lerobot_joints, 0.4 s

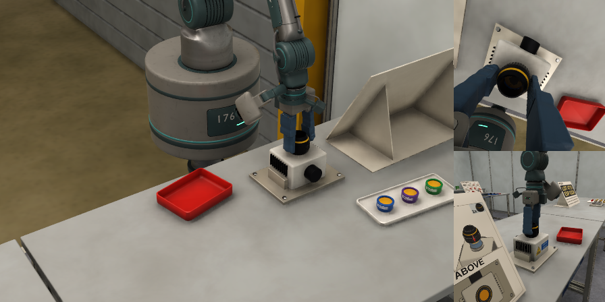R joints 2 29 121 0 29 166, 488 -16 111, 0 0 -100, 22 -98 0, 55. Torso joints 255. Base. Camera 1738 -910 1082, -73 42 -54, 50 86 -1
{"j1.pos": 1.9, "j2.pos": 29.3, "j3.pos": 120.9, "j4.pos": -0.1, "j5.pos": 29.5, "j6.pos": 165.5, "grip.pos": 61, "t1.pos": 255.0, "forward.pos": 0.0, "left.pos": 0.0, "turn_left.pos": 0.0}

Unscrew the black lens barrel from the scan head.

{"j1.pos": 1.4, "j2.pos": 29.7, "j3.pos": 119.4, "j4.pos": 0.0, "j5.pos": 30.6, "j6.pos": 149.0, "grip.pos": 50, "t1.pos": 255.1, "forward.pos": 0.1, "left.pos": 0.2, "turn_left.pos": 0.0}
